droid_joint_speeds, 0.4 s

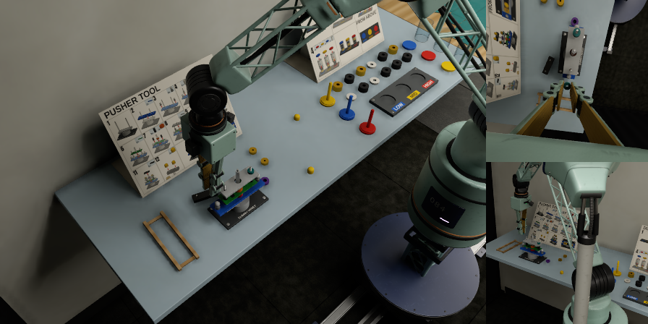R joints 31 37 91 0 50 -31, 744 -425 181, 2 -1 -100, 0 100 -1, 18. Torso joints 105. Base. Camera 1187 209 1197, -42 -48 -77, -75 66 0

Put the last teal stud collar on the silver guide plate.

[0.05, -0.12, 0.21, 0.00, -0.09, -0.05, 1.00, 0.000, 0.000, 0.000, 0.000]
